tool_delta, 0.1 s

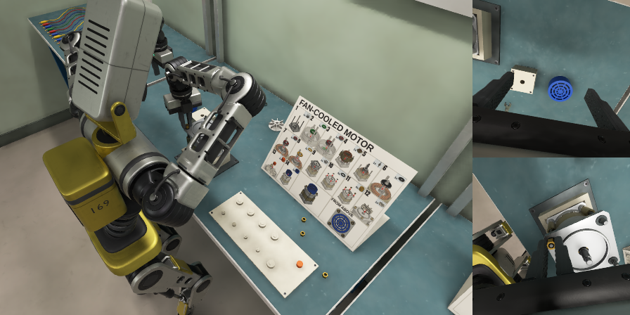R -173 683 799, -1 100 0, 89 0 45, 12. L -272 637 1005, 1 100 0, -64 1 77, 110. Base. Camera 863, 0 73 68, 100 0 0

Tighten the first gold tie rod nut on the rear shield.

R498500500500500557495 L500500500 B500500500
